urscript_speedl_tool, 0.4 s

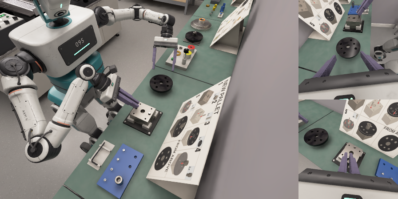R -70 595 438, 67 74 -3, -5 0 -100, 8. L 73 612 706, -10 71 -69, -99 0 14, 100. Base. Camera 695, -1 79 61, 100 1 0

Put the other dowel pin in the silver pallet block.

speedl(in_tool([-0.014, 0.000, 0.016, 0.00, 0.00, 0.00]), a=5) # right
rq_move(255) # right
speedl(in_tool([0.000, 0.000, 0.000, 0.00, 0.00, 0.00]), a=5) # left
rq_move(56) # left
set_base([0.000, 0.000, 0.000])
